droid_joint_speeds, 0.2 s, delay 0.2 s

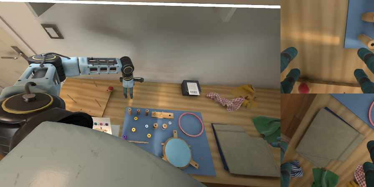R joints 88 94 -90 113 90 -88 -41, 378 -440 322, 0 0 -100, 50 87 0, 112, tips 19 -66 131, 19 66 131, -19 66 131, -19 -66 131. L joints 56 62 -80 103 69 -74 68, 435 289 157, 0 1 -100, -91 -42 -1, 87, tips 18 52 131, 19 -51 131, -19 -51 131, -19 51 131. Torso joints 842. Base. Head 29 57. Camera 114 33 749, 47 26 -84, 48 -88 0

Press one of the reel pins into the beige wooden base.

[0.00, 0.00, 0.00, 0.00, 0.00, 0.00, 0.00, 0.00, 0.000, 0.000, 0.000, 0.000, 0.000, 0.000, 0.000, 0.000, 0.000, 0.000, 0.000, 0.000, -0.02, -0.44, -0.02, -0.01, -0.18, -0.16, 0.41, 0.11, 0.000, 0.016, 0.000, 0.000, -0.010, 0.000, 0.000, -0.011, 0.000, 0.000, 0.011, 0.000, -0.001, 0.000, 0.000, 0.00, 0.00, 0.00]
